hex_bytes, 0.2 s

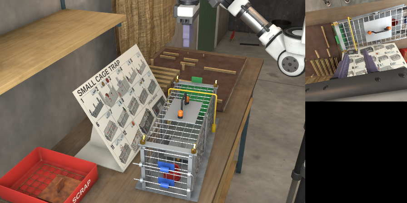R 106 378 1020, 1 100 0, -30 0 -95, 35. Base. Camera 732, -1 51 86, 100 2 0

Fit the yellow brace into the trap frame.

8078097AF8017F37FEAD9800800800
